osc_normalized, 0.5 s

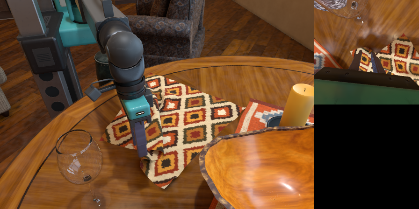R 188 -873 92, 1 -7 -100, -15 99 -7, 36. Camera 171 -1328 580, 12 78 -62, 98 -19 -5

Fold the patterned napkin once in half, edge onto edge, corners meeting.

[-0.206, 0.350, -0.004, 0.081, 0.003, -0.564, 0.44]
